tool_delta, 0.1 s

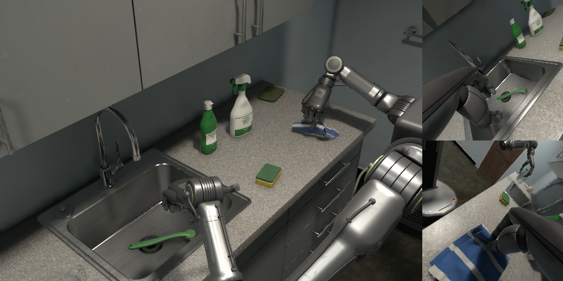R 402 989 1588, -10 99 7, -57 0 -82, 0, tips 18 49 149, 19 67 151, 8 52 78, -12 51 69, -25 49 62. L -85 898 975, -8 98 15, 47 17 -86, 44, tips 18 -25 148, 25 -86 149, 5 -86 149, -15 -87 145, -33 -90 130. Camera 1963, -1 55 83, 100 2 0

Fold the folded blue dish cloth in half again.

R501528519500500500500t501511497i503487497m500500500r500500499l500500500 L500500500500500500501m500500500r500500500l500500500
